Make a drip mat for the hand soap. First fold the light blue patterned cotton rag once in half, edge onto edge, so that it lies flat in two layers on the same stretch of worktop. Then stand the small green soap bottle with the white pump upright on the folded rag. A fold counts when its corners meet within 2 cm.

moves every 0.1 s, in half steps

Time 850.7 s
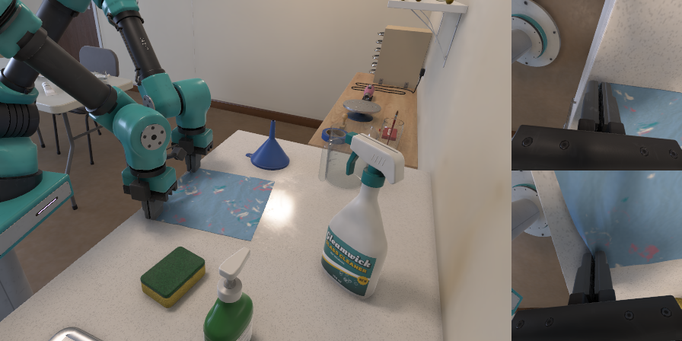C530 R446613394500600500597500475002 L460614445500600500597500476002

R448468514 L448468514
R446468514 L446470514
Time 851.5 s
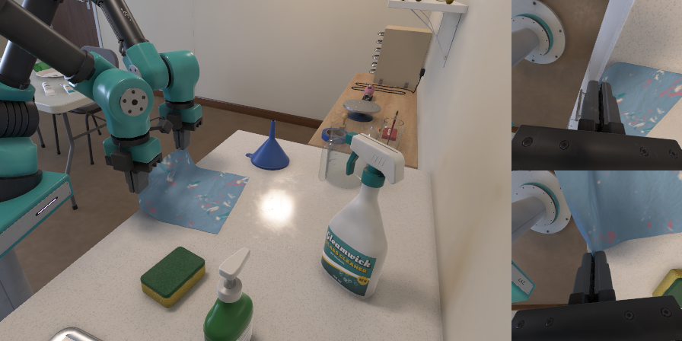C530 R441599396500600501597500475002 L454600446500600499597500476002

R575488480 L574488484
R575494480 L574494484
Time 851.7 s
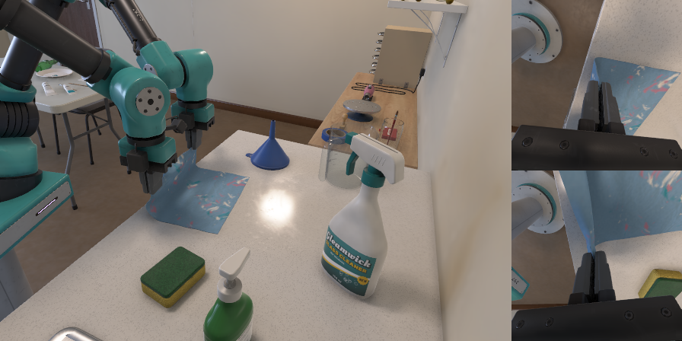C530 R449597393500600501597500475002 L462598445500600499597500476002

R566498481 L566498485
R554500486 L556498488
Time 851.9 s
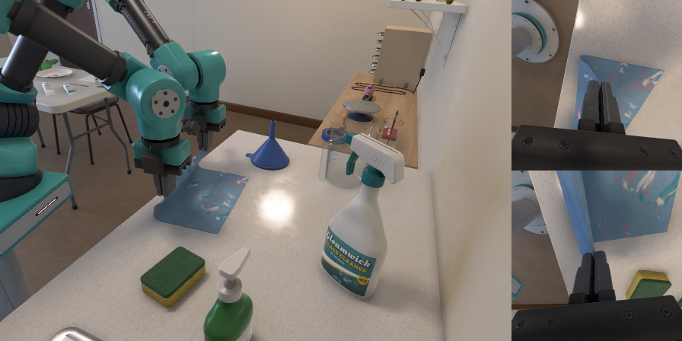C530 R458597391500600501597500475002 L471598443499600499597500476002

R531500493 L531500493
R510500497 L510500499
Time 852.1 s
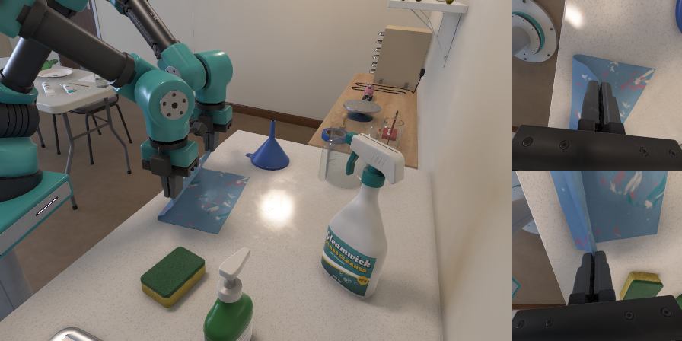C530 R460597390500600501597500476002 L474598442500600499597500476002

hold
hold
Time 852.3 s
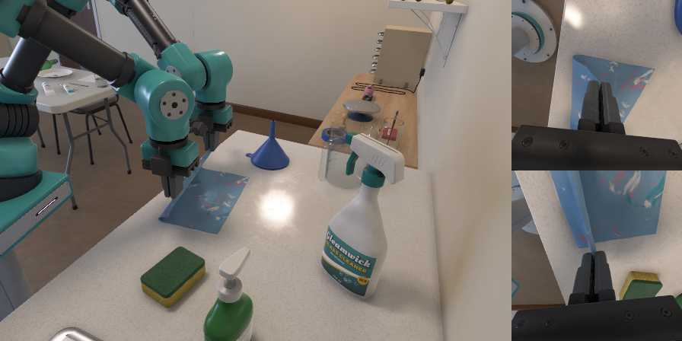C530 R460597390500600501597500475002 L474598442500600499597500476002

hold
hold
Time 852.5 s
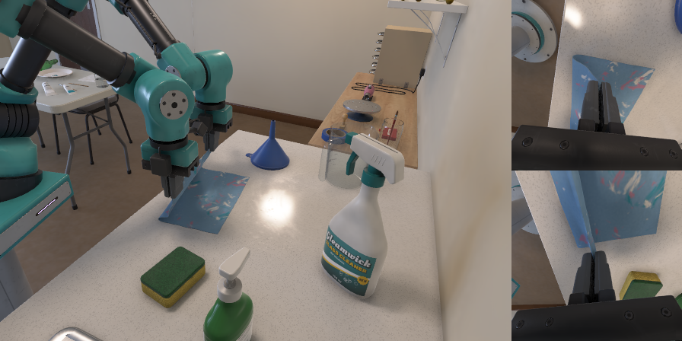C530 R460597390500600501597500475002 L474598442500600499597500476002

hold
hold
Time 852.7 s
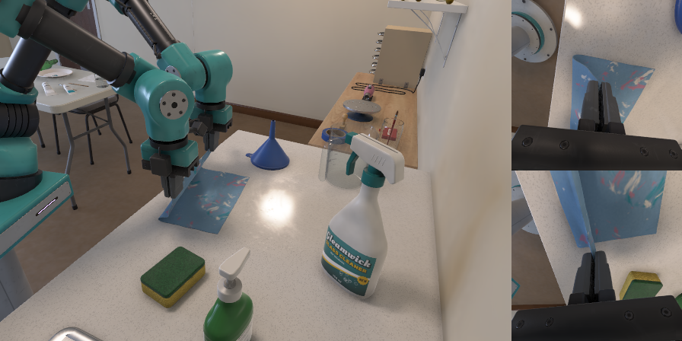C530 R460597390500600501597500475002 L474598442500600499597500476002

hold
R527510493 L527508491
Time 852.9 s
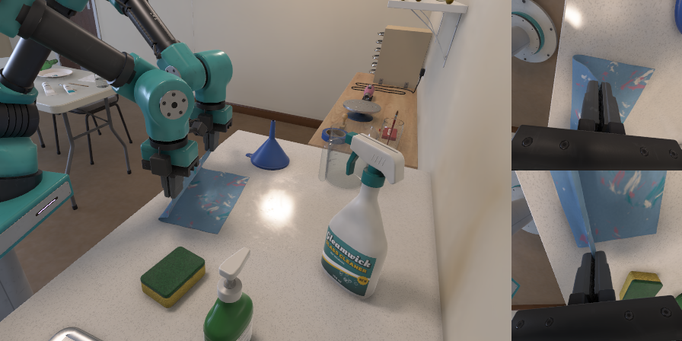C530 R460597390500600501597500475002 L474598442500600499597500476002

R556520486 L556518482
R566532481 L569530479
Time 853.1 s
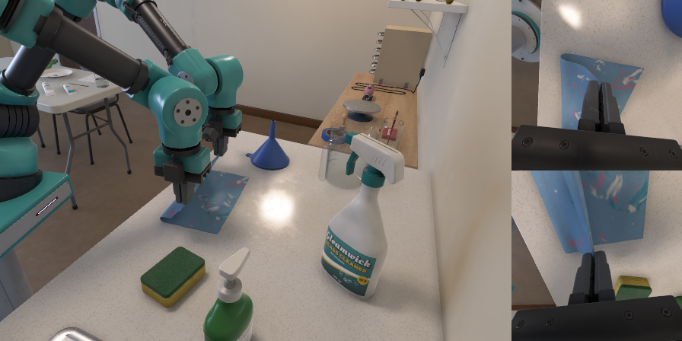C530 R468600388500600501597500475002 L482601440499600499597500476002

R562534485 L566534481
R556542486 L558542484
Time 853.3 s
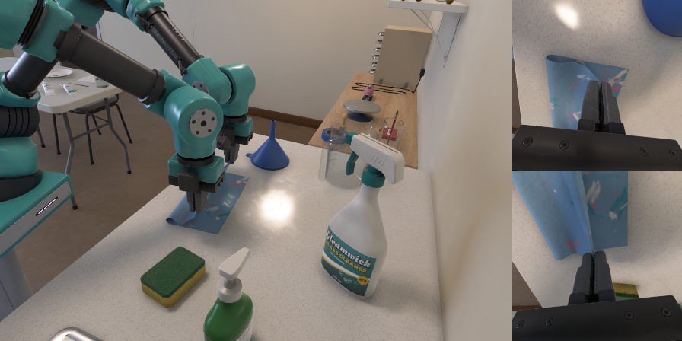C530 R475604387500600501597501475002 L489605438499600499597501476002

R545544491 L545544489
R529540493 L529538493
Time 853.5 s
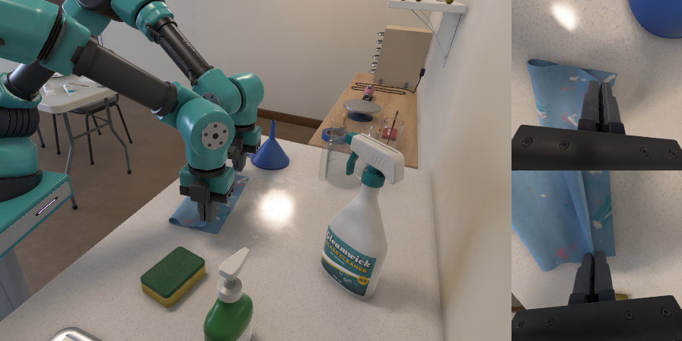C530 R478608386500600501597501475002 L492609437499600500597501476002

R515530496500500500534 L517530496500500498534
R506516499 L506516497
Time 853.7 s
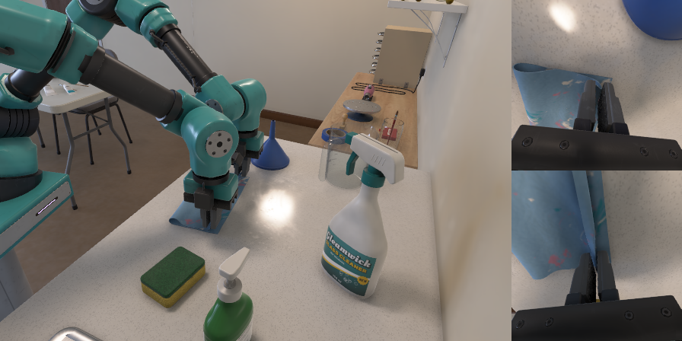C530 R480611385500600501597501475007 L494612436500600500597500476008

L502506498500500500500
L500500500
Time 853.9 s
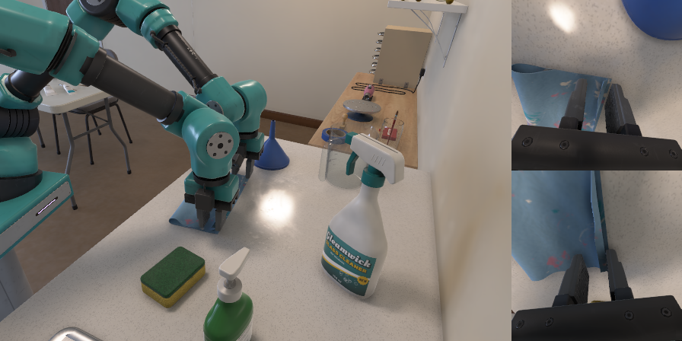C530 R480612385500600501597501475030 L495613436500600500597500476031

hold
hold
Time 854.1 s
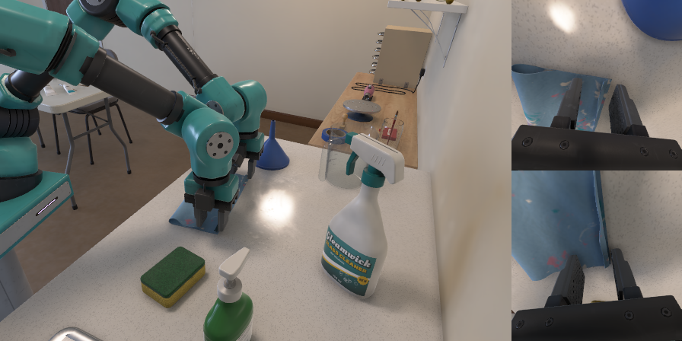C530 R480612385500600501597501475036 L494613436500600500597500476036

hold
hold
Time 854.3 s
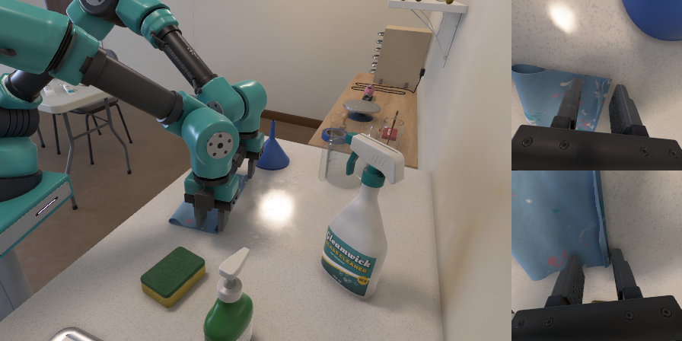C530 R480612385500600501597501475036 L494613436500600500597500476036

R500474498 L498480500
R501446494500500500505 L498456502500500500509
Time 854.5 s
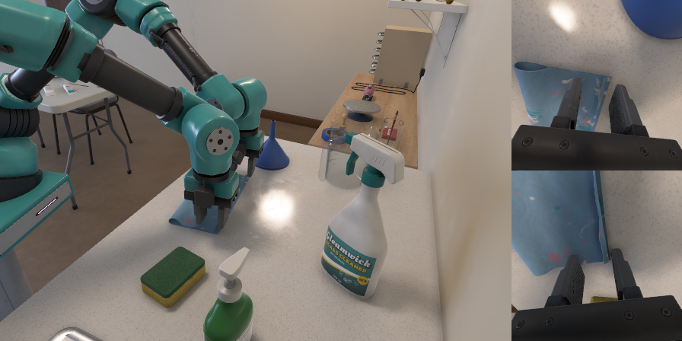C530 R480608385500600501597501475036 L494610436500600500597500476037

R504420486500504500500 L495432508
R505406476500508500508 L493420513500500500514
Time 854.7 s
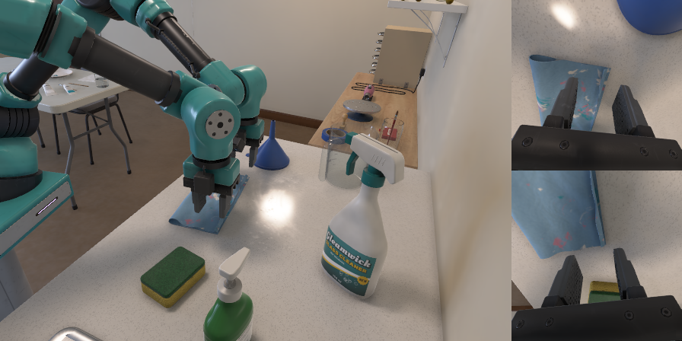C530 R481599383500600501596501473045 L494602437500600500597500476050

R508398465500510500500 L486416519
R511406453500510500505 L481420522500500500511
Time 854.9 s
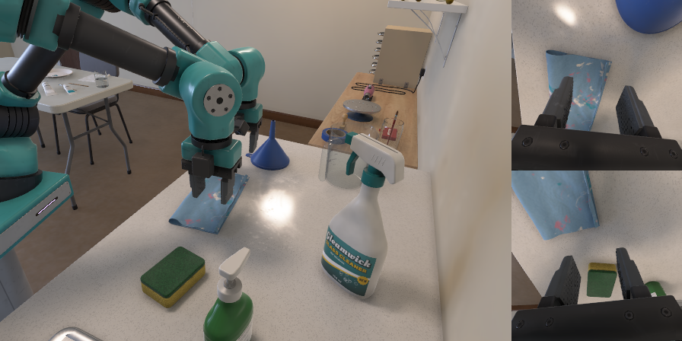C530 R482588379500600501595500470051 L492593440500600499597500476060

R513416437500510500500 L479420530
R514424425498512500505 L474422535500500502510
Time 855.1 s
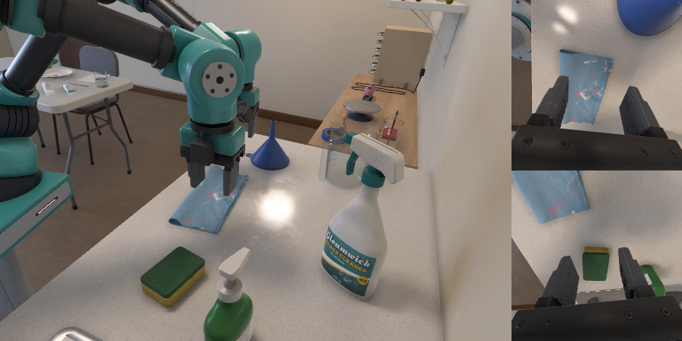C530 R483578371500600501594500466056 L489584443500600499597500476069

R517438415498512500500 L470428539
R520452408500510500505 L467434543500500500511
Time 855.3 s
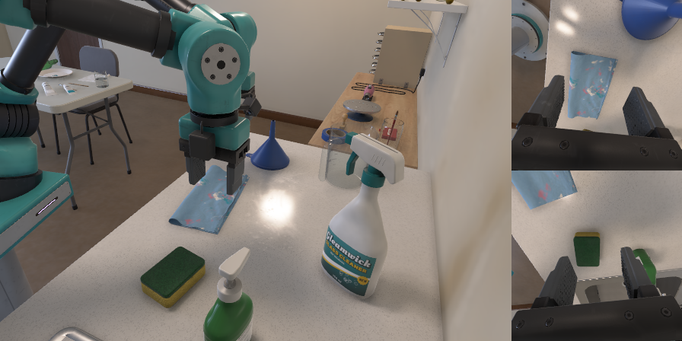C530 R485573364500600500593500463057 L487578446500600499597500476074

R521466400500512500500 L462440550
R521476398500512500500 L460446556500500500511
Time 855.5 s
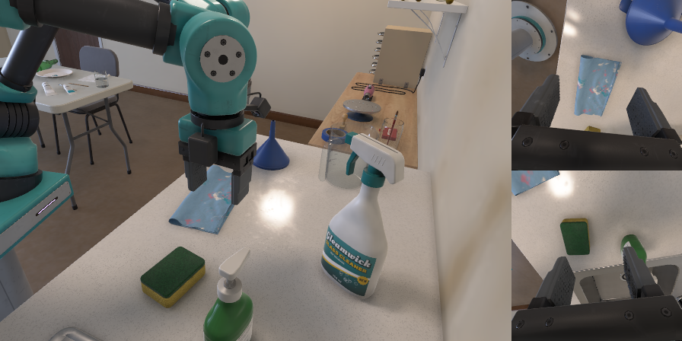C530 R487569351500600500591500458062 L482570453500600499597499476089

R522488396500510500500 L455454557
R522496394500510500500 L453462561
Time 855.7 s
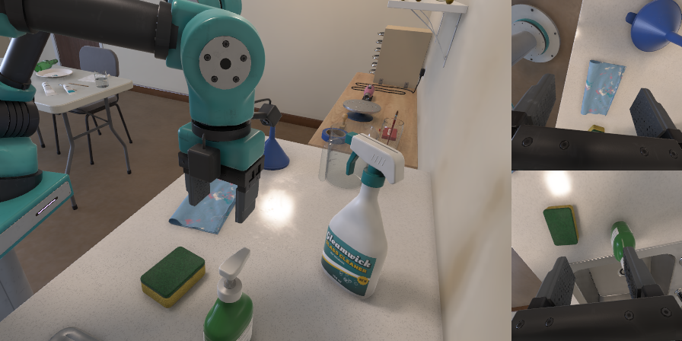C530 R490568339500600501589500454062 L477565460500600499597499476094

R519504403498512500500 L455472559
R518510413498512500500 L460480554
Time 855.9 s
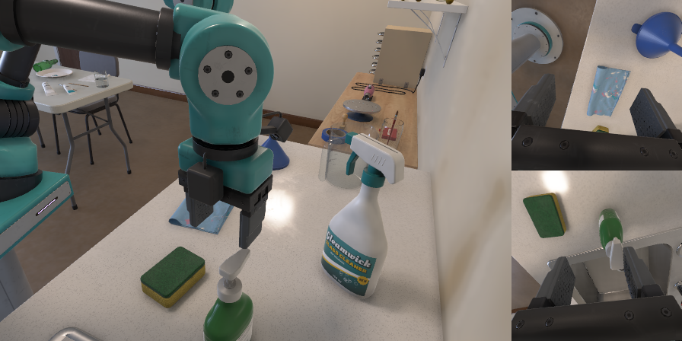C530 R492568329500600500587500450062 L472562466500600499597499476094

R513510435500510500500 L467490543
R509510453500508500500 L476494532
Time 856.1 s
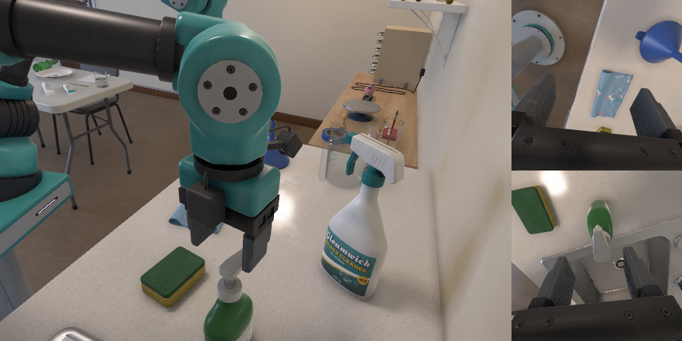C530 R493569322500600501585500447062 L469561470500600499597500476094

R505506476 L488498517
R503502492500502500500
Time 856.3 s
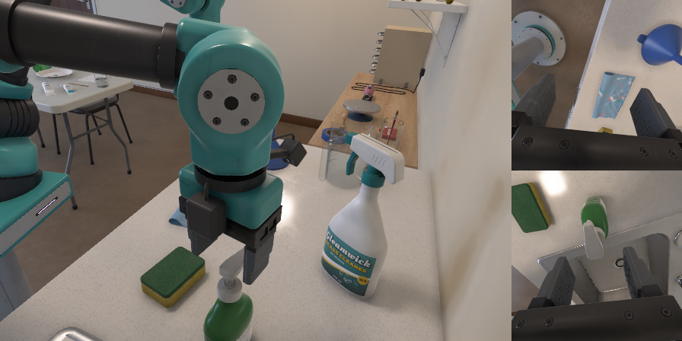C530 R493570320500600501584500446062 L468561472500600499597500476094

hold
hold
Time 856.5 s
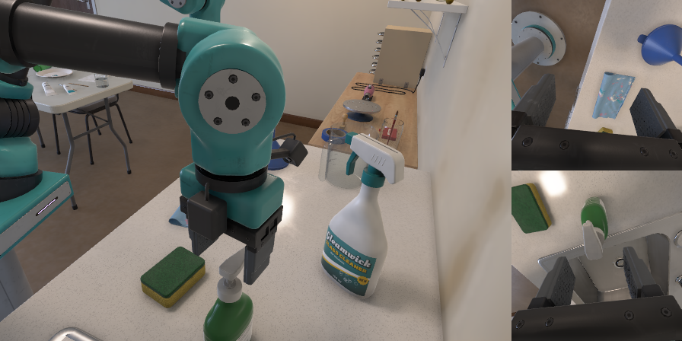C530 R494570320500600501584501446062 L468561472500600499597500476094

R499522506
R499544508500500500493
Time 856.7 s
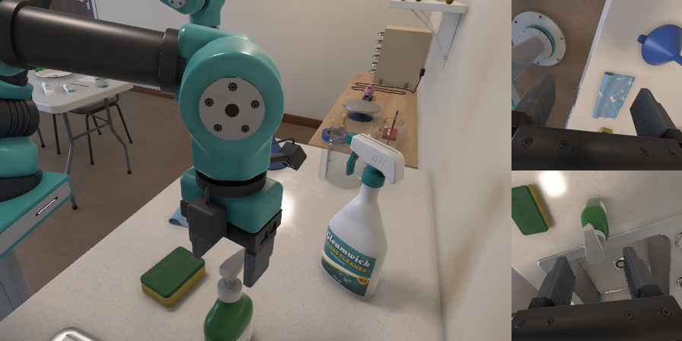C530 R493573321500600501584501446062 L468561472500600499597500476094

R499560506
R500560504
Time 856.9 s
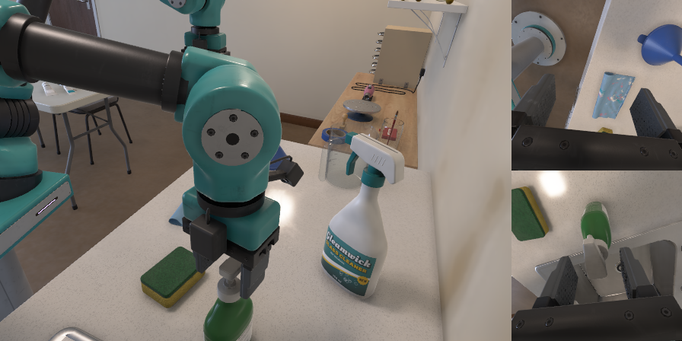C530 R493578321500600501584500446055 L468561472500600499597500476094

R500554502500500500493
R498538500
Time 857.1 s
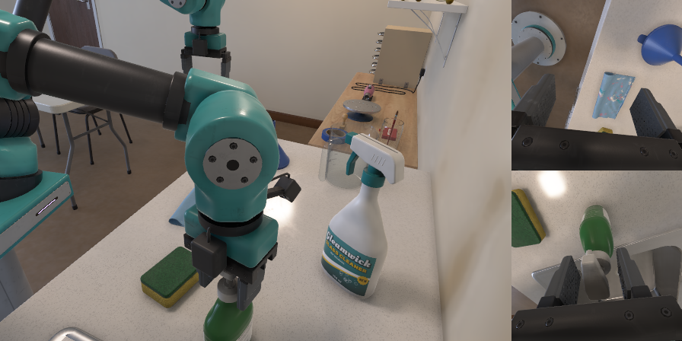C530 R493584322500600501584501446048 L468561472500600499597500476094

R500520500500500500496
R500506500
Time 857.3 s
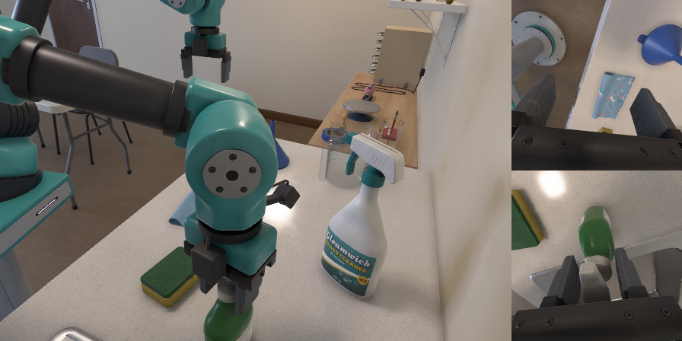C530 R493587322500600501584501446044 L468561471500600499597500476094

hold
R500498500500500500493
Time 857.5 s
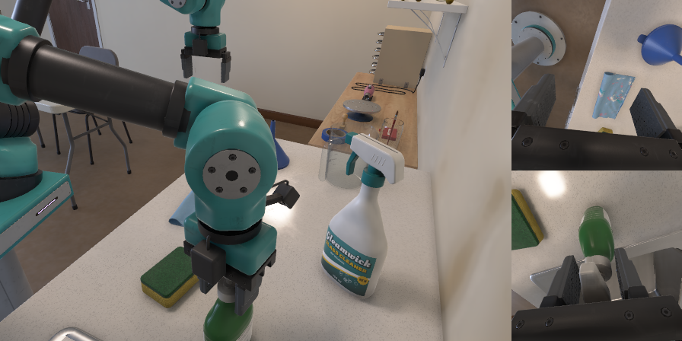C530 R493586321500600501584501446044 L468561471500600499597500476094

hold
R500500500500500500493
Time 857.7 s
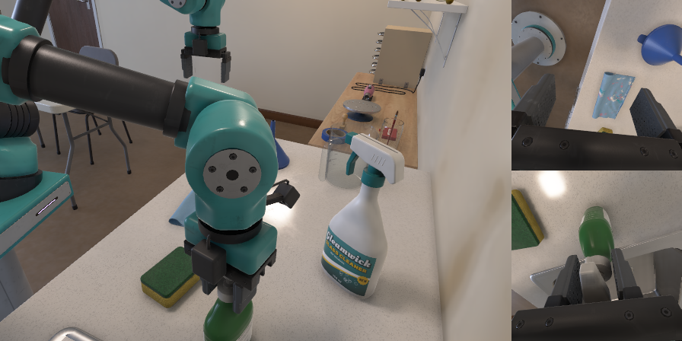C530 R493586322500600501584501446033 L468561471500600499597500476094

hold
R500500500500500500493
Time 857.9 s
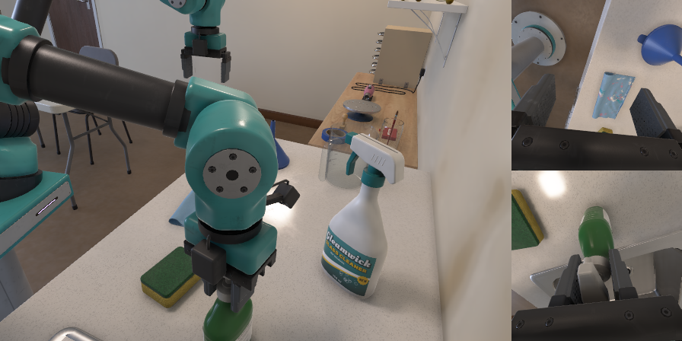C530 R493586322500600501584501446031 L468561471500600499597500476094

hold
hold
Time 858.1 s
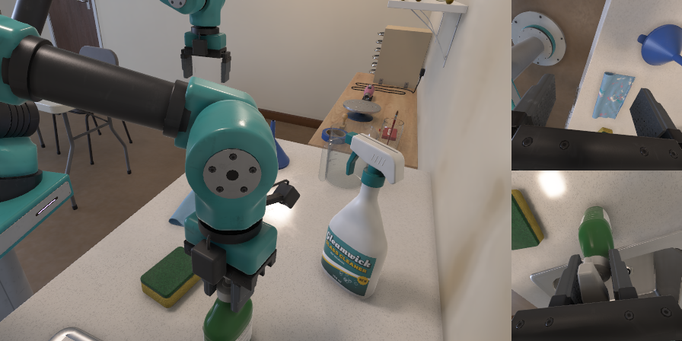C530 R493586322500600501584501446031 L468561471500600499597500476094

hold
R495480510
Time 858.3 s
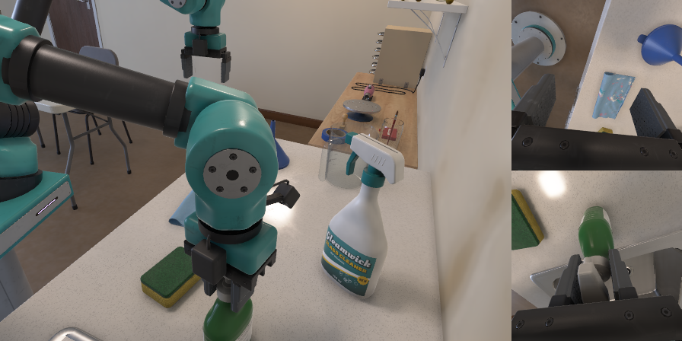C530 R493586322500600501584501446031 L468561471500600499597500476094

R489458523
R486444551
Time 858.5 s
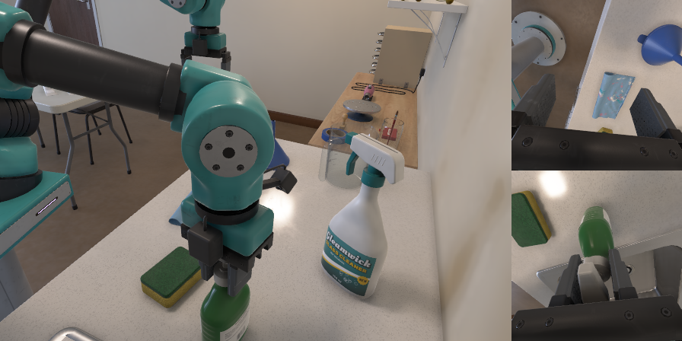C530 R492581325500600501584500446031 L468561471500600499597500476094

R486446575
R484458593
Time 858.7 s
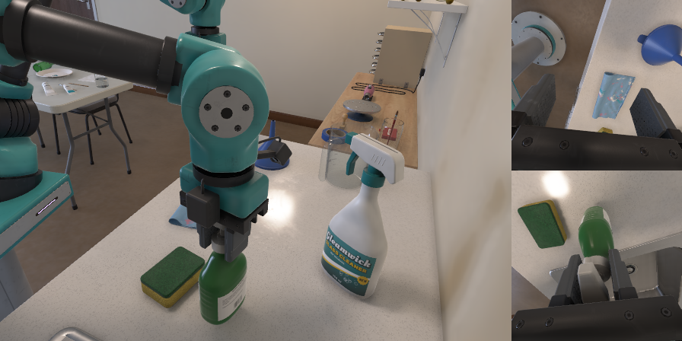C530 R490575334500600500584500446031 L468561472500600499597500476094

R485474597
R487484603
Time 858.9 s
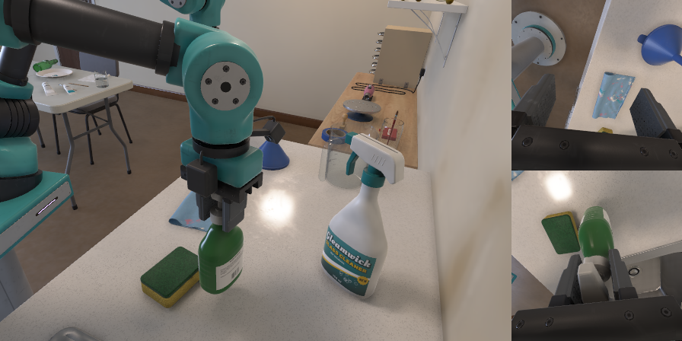C530 R489573345500600500584500446031 L468561471500600499597500476094

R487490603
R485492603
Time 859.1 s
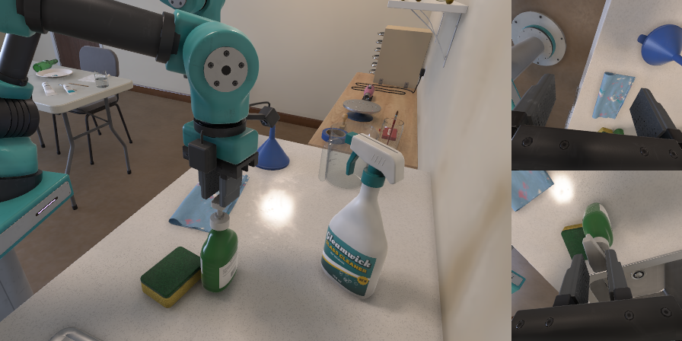C530 R487572357500600500584500446024 L468561472500600499597500476094

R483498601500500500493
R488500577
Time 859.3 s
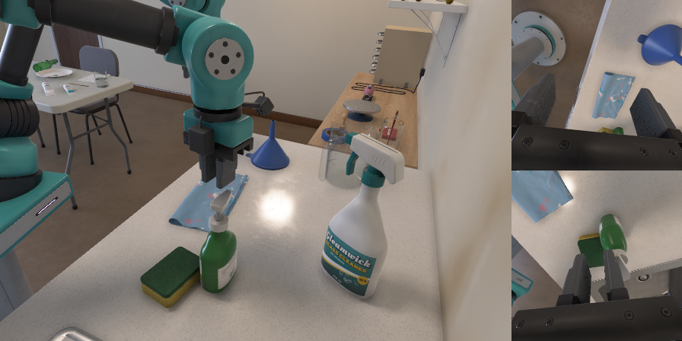C530 R486572365500600500584500446020 L468561471500600499597500476094

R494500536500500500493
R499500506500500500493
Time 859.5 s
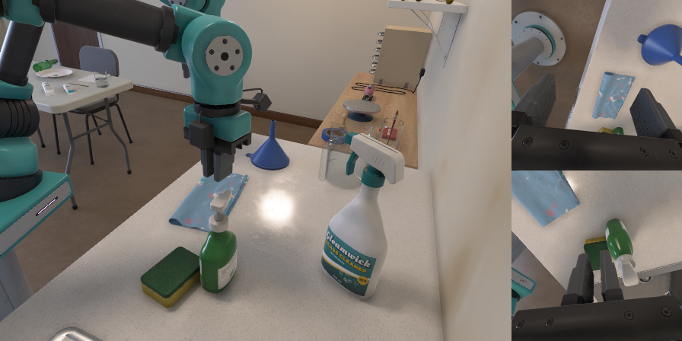C530 R485572370500600500584500446010 L468561471500600499597500476094

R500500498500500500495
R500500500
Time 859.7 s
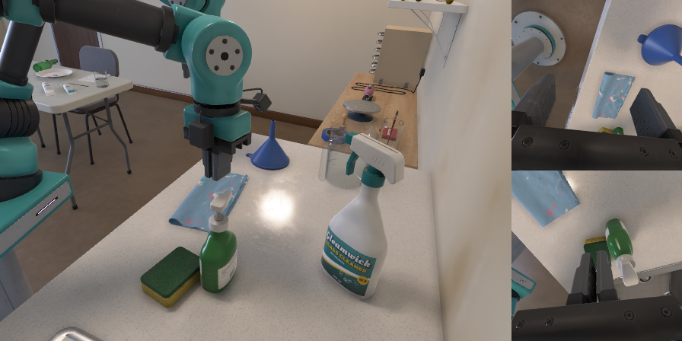C530 R485572370500600500584500446005 L468561471500600499597500476094

R500500500500500500522
R501492492500496500500
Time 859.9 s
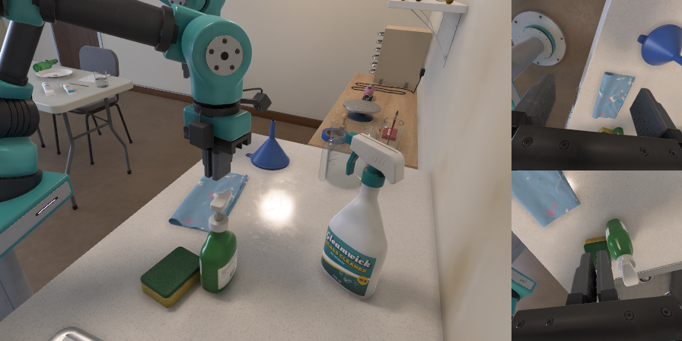C530 R485572370500600500584500446010 L468561472500600499597500476094

R502482482500490500539
R504478464500488500500
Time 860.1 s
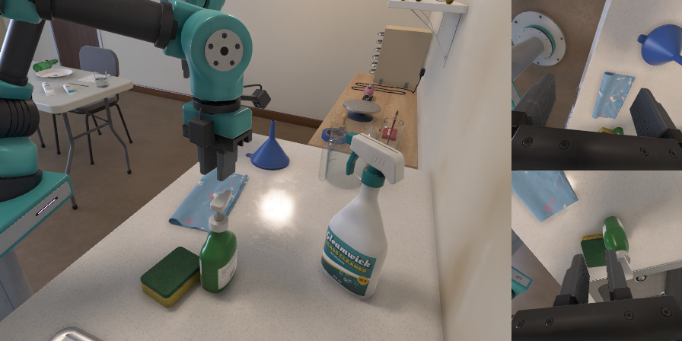C530 R485569367500600500587500450028 L468561472500600499597500476094

R505482450500486500538
R506492444500486500500
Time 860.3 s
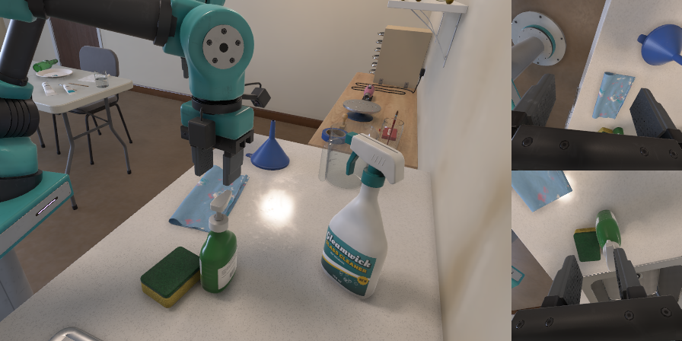C530 R486568363500600500588500453042 L468561471500600499597500476094

R506502448500486500500
R505508458500486500500
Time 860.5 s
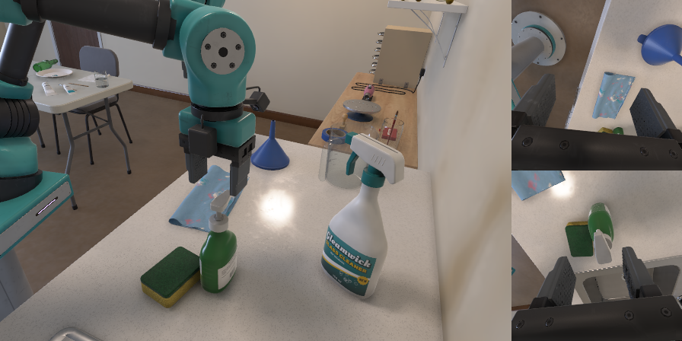C530 R486568357500600500591500458060 L468561471500600499597500476094

R503508470500488500500
R502506486500492500500
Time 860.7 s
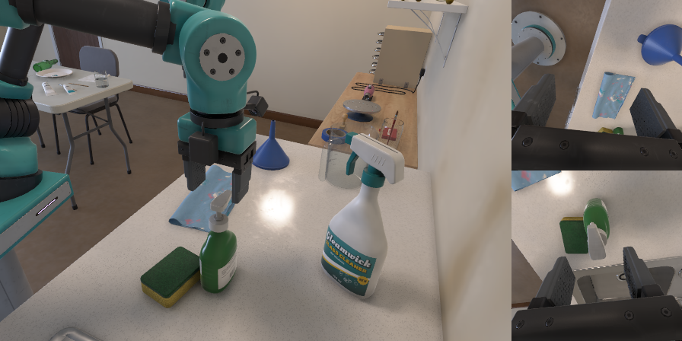C530 R487569353500600500593500463062 L468561471500600499597500476094

R500504496
hold
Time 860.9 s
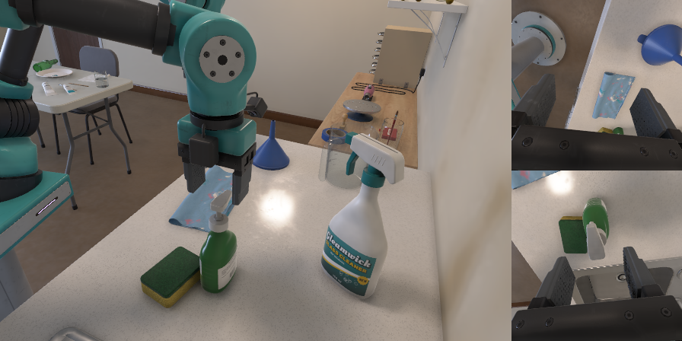C530 R487569353500600500593500464062 L468561471500600499597500476094

hold
R500522500
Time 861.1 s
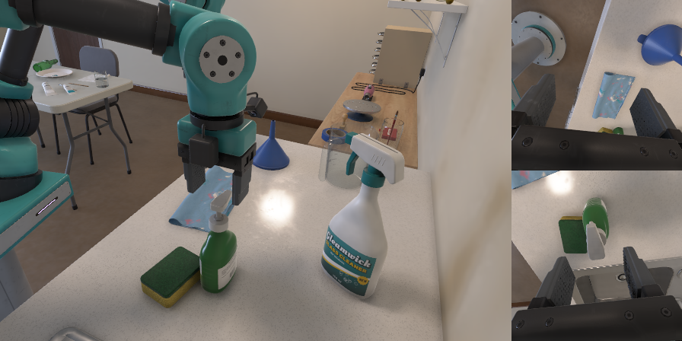C530 R487570353500600500593500464062 L468561471500600499597500476094

R500544500500500500493
R500560500
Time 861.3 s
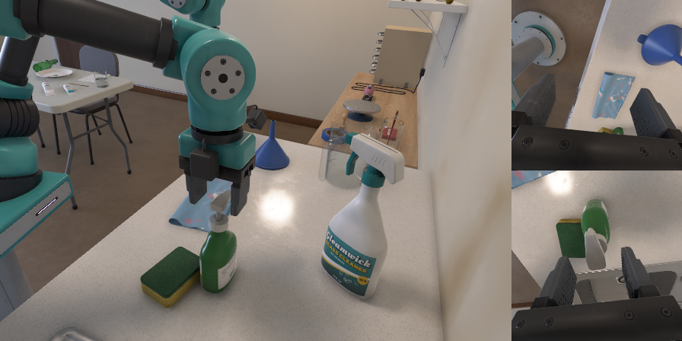C530 R487576353500600500593500464055 L468561471500600499597500476094

R500562502500500500493
R500554502500500500493
